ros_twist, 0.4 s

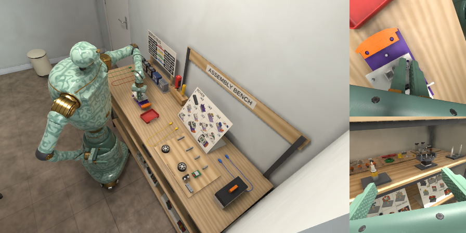R 207 -218 734, 96 26 -7, 27 -94 19, 110. L 310 249 943, 0 -16 -99, -100 -7 2, 8. Base. Camera 745 -859 2033, -7 67 -74, 97 20 9

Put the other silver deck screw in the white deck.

right_twist: {linear: {x: 0.000, y: 0.000, z: 0.000}, angular: {x: 0.00, y: 0.00, z: 0.00}}
right_gripper: {position: 0.110}
left_twist: {linear: {x: -0.004, y: -0.002, z: 0.000}, angular: {x: 0.00, y: 0.00, z: 0.04}}
left_gripper: {position: 0.000}
cmd_vel: {linear: {x: 0.000, y: 0.000}, angular: {z: 0.000}}
